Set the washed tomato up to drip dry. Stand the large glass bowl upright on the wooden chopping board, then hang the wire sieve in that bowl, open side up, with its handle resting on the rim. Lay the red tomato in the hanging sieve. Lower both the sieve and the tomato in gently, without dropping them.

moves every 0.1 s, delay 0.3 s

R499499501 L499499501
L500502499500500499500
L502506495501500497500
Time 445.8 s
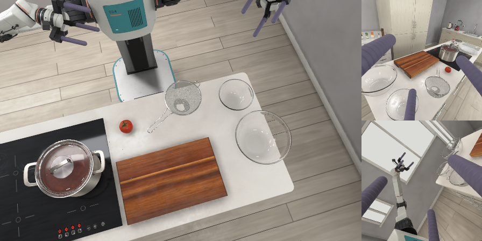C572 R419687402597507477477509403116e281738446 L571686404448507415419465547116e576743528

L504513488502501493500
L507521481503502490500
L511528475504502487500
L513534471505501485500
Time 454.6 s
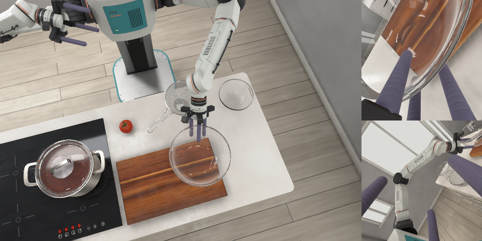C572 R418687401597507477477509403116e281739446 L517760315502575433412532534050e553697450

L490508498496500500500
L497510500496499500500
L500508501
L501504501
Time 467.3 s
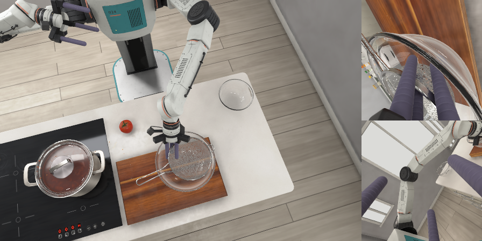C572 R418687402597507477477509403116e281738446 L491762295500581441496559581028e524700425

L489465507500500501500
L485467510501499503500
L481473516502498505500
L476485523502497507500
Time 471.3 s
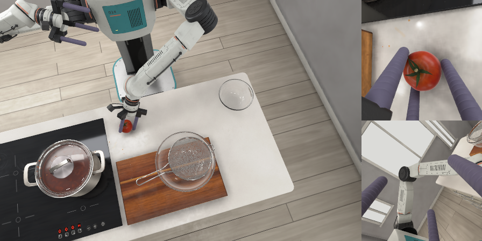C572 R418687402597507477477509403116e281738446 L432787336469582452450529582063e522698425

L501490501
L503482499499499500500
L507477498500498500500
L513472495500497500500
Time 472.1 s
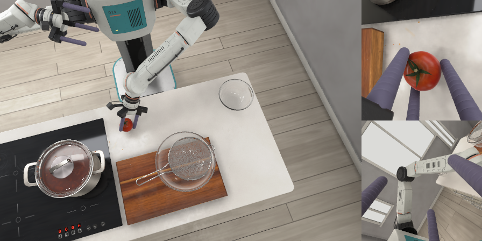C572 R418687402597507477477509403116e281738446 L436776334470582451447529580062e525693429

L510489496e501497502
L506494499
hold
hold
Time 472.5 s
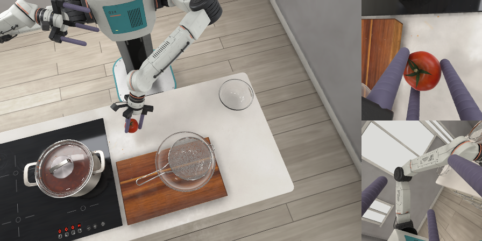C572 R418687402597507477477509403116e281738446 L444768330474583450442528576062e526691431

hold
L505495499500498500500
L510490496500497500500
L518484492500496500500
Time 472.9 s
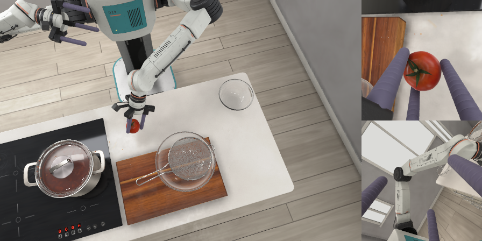C572 R418687402597507477477509403116e281738446 L445767329474582450442528576062e527691432

L525479489500494500500
L531473486501492500500
L535470484501491500500
L537469482500490500500
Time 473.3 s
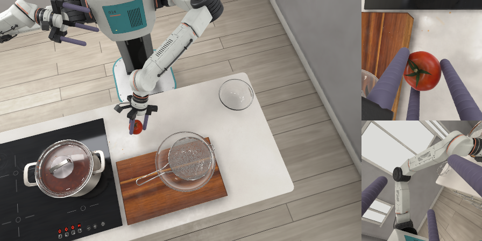C572 R418687402597507477477509403116e281738446 L452761326478583448437528572062e528689433

L537470482500490500500
L538472482500490499500
L540475481501490499500
L542479480501489500500
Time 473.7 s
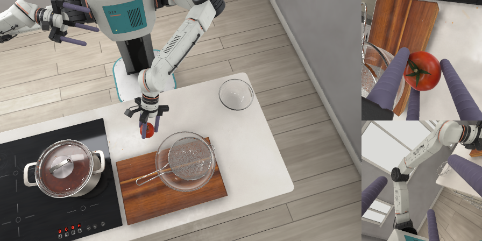C572 R418687402597507477477509403116e281738446 L466750318484583447428527564062e529688435

L543484479500489500500
L545489479500489499500
L545495479500488499500
L540502480500489499500
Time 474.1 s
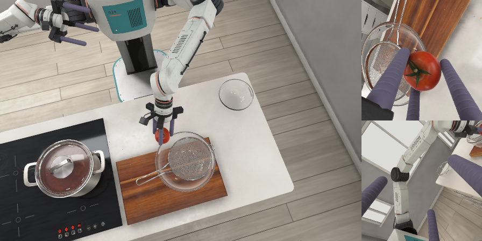C572 R418687402597507477477509403116e281738446 L484740309493584447419526552062e527687434

L535510481500491499500
L527519484500493499500
L518526487499495500500
L509530490
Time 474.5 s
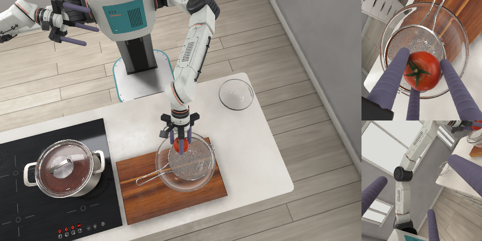C572 R418687402597507477477509403116e281739446 L502740299502585447411526539062e523691430

L504530491
L502528492
L501525494
L502520495
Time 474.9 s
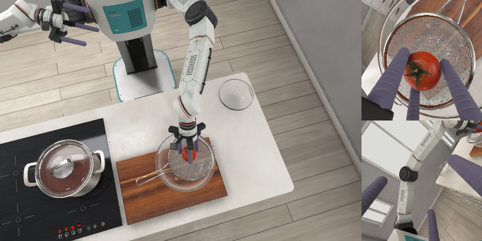C572 R418687402597507477477509403116e281739446 L509752293505585447409526533062e522699424

L502514497
L501510499500500500500
L500506501
L500503502
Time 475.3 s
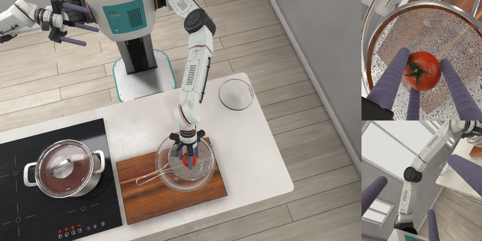C572 R418687402597507477477509403116e281739446 L510764289505585447409526533062e521707421

L501501502
L501500502
hold
hold
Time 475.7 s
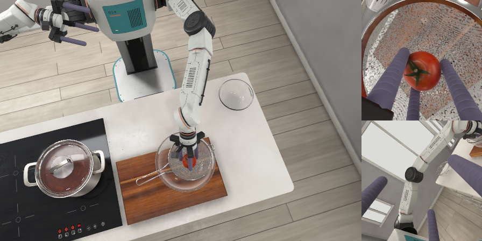C572 R418687402597507477477509403116e281739446 L510766289506585447409526533062e521708420

hold
L500500502500500500514
L500500502500500500510
hold
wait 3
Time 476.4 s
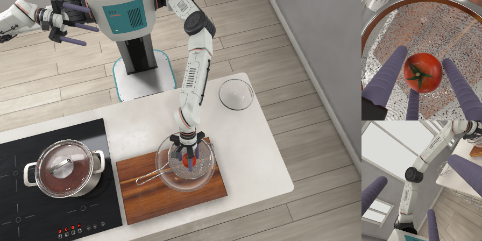C572 R418687402597507477477509403116e281739446 L510766289505585447409526533075e521708420

hold
L501496502
L501493503
L500487506e497492502
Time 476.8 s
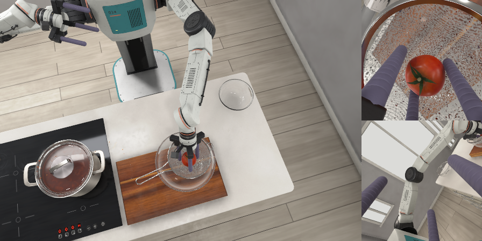C572 R418687402597507477477509403116e281739446 L510766289505585447409526533072e521708420

L500480509
L499472511
L500468514
L500464515
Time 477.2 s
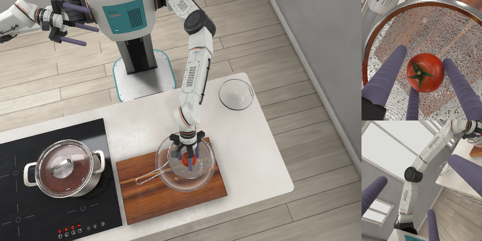C572 R418687402597507477477509403116e281739446 L510764290505585447409526533073e521706421

L500461515
L499460516500500500500
L498462519499500500500
L498466525497500500500
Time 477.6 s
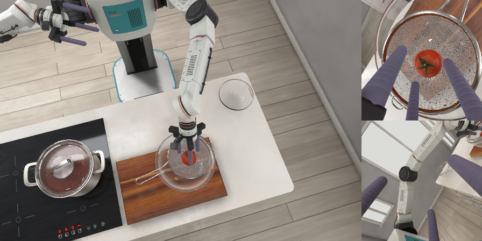C572 R418687402597507477477509403116e281739446 L509750295506585447409527533072e523697426

L498472530496500499507
L498479534495500499500
L497486537495500500500
L497489537494500500510
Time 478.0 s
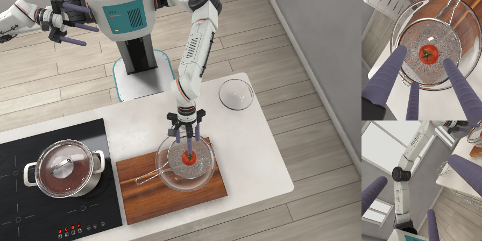C572 R418687402597507477477509403116e281739446 L508734303506583445409528532072e527687434

L497491536494500499500
L498493531496500500510e513489527
L498494522497500500500
L499497512
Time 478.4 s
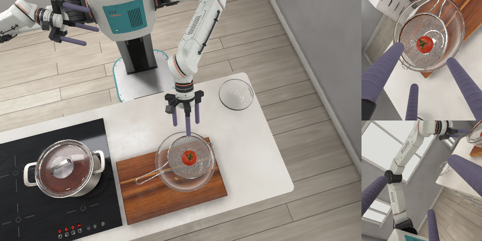C572 R418687402597507477477509403116e281739446 L506727318507578437410531529090e537679450

L500499505
hold
L501499501
hold
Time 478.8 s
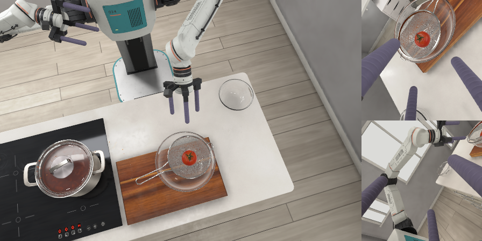C572 R418687402597507477477509403116e281739446 L505724328507574433410534528100e542675460

hold
hold
hold
hold
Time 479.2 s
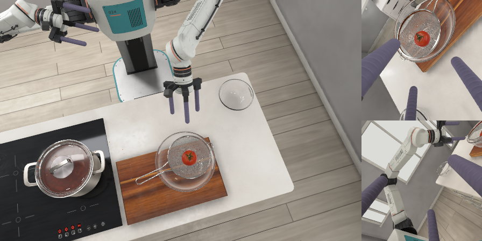C572 R418687402597507477477509403116e281739446 L505725328507574434410533528100e542675460

hold
hold
hold
hold
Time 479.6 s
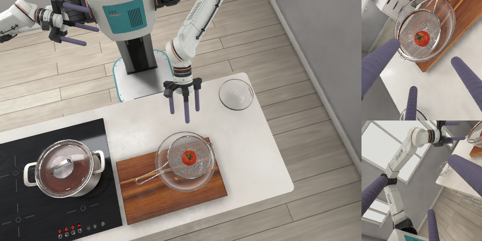C572 R418687402597507477477509403116e281739446 L505725328507575434410533528100e542675460

hold
hold
hold
hold
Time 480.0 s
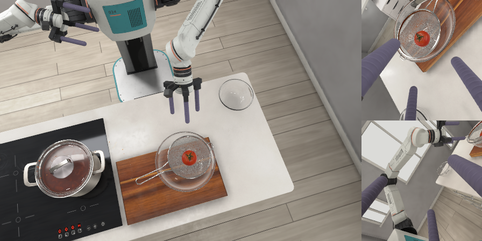C572 R418687402597507477477509403116e281739446 L505725328507575434410533528100e542675460

done
